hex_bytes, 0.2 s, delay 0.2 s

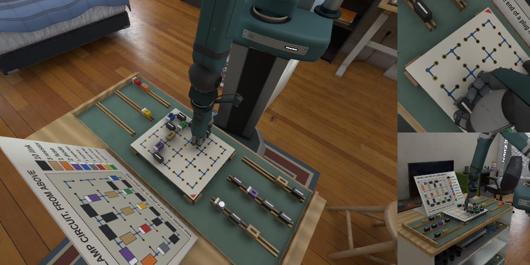R 62 527 379, 34 80 50, -45 60 -66, 11, tips 18 50 120, 23 75 99, 5 77 105. Base. Camera 599, 4 83 56, 100 -5 0

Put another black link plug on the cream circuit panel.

80181781A80080880BFFF800800800800800800800800800800800800
